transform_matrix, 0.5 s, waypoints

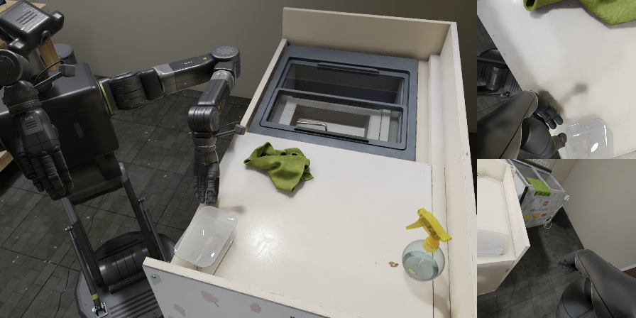R 367 3 323, 0 0 -100, 100 0 0, 96, tips 15 -12 123, 21 106 124, 4 106 125, -13 107 122, -28 104 102. L 387 317 59, 82 -43 -37, 33 -17 93, 14, tips 15 -32 124, 21 -61 125, 4 -61 126, -12 -62 122, -28 -64 110. Camera 1079 104 919, -65 28 -70, 45 89 -5
right matrix: -0.001 1.000 0.001 0.367 1.000 0.001 -0.002 0.003 -0.002 0.001 -1.000 0.323; gripper: 0.096; thumb: 0.015 -0.012 0.123; index: 0.021 0.106 0.124; middle: 0.004 0.106 0.125; ring: -0.013 0.107 0.122; little: -0.028 0.104 0.102
left matrix: 0.467 0.327 0.822 0.387 0.884 -0.171 -0.434 0.317 -0.001 0.929 -0.370 0.059; gripper: 0.014; thumb: 0.015 -0.032 0.124; index: 0.021 -0.061 0.125; middle: 0.004 -0.061 0.126; ring: -0.012 -0.062 0.122; little: -0.028 -0.064 0.110

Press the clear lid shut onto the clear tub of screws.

right matrix: -0.001 1.000 0.000 0.368 1.000 0.001 -0.001 0.003 -0.001 0.000 -1.000 0.323
left matrix: 0.466 0.328 0.822 0.414 0.885 -0.171 -0.434 0.305 -0.002 0.929 -0.370 0.059; thumb: 0.015 -0.033 0.124; index: 0.021 -0.060 0.125; little: -0.028 -0.064 0.109
